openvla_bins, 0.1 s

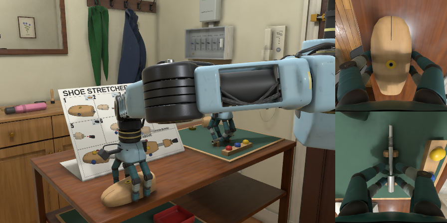R 219 106 1185, 0 98 20, 67 15 -73, 20, tips 19 -19 130, 19 17 130, -19 17 130, -19 -17 130. L -98 206 788, 0 98 21, -63 -16 76, 79, tips 19 49 132, 19 -47 132, -19 -47 132, -19 47 132. Base. Camera 387, 0 -98 -21

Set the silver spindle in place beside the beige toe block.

128 128 128 128 128 128 62 128 128 128 128 128 128 128 128 128 128 128 128 129 128 128 128 128 128 198 128 128 128 128 128 128 128 128 128 128 128 128 128 128 128
